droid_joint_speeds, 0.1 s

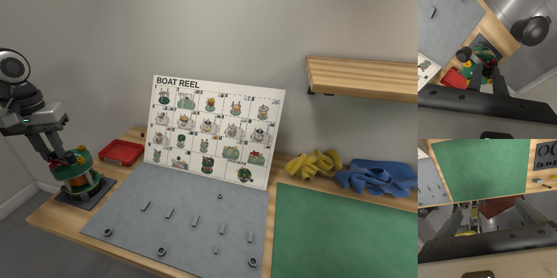R joints 131 64 -98 100 -66 115 -140, 370 -330 363, 0 0 -100, 0 -100 0, 110. L joints 114 78 -113 91 95 -90 -143, 411 472 165, 0 0 -100, -43 90 0, 21. Torso joints 417. Base. Head 13 36. Camera 126 20 481, 79 18 -58, 23 -97 0

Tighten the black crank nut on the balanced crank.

[0.00, -0.01, 0.00, 0.00, 0.00, 0.00, 0.01, 0.00, 0.00, 0.00, 0.00, -0.01, 0.00, 0.00, -0.01, 0.83, 0.000, 0.000, 0.000, 0.00, 0.00, 0.00]
